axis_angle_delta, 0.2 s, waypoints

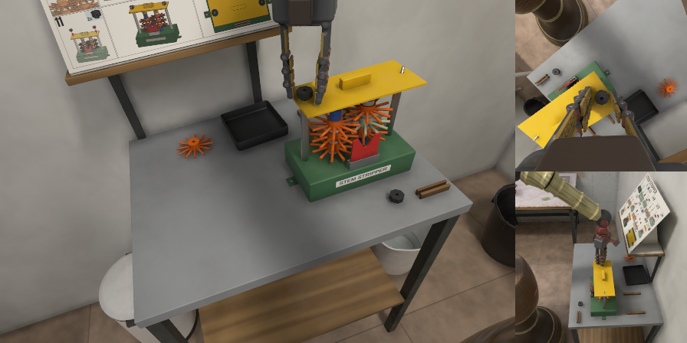R 609 90 240, 1 0 -100, 48 88 0, 39. Base. Camera 125 263 545, 70 -9 -71, -24 -97 -11

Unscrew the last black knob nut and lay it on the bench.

position: 0.1 0.0 0.0; rotation: 0.00 0.00 -1.00 29.8
base: 0.0 0.0 0.0
